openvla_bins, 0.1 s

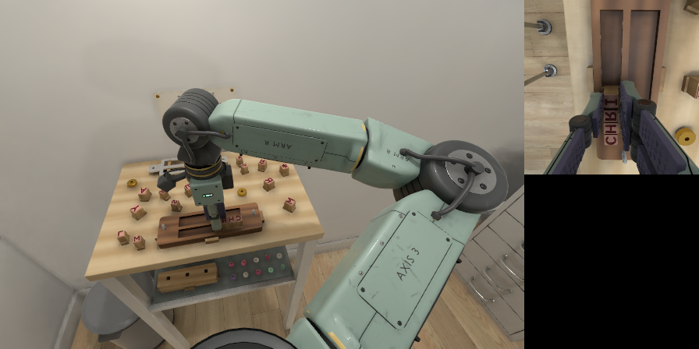R -102 96 517, 0 73 68, -20 -67 72, 17. Base. Camera 476, 0 -73 -68

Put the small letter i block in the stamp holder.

128 128 128 128 128 128 65 128 128 128
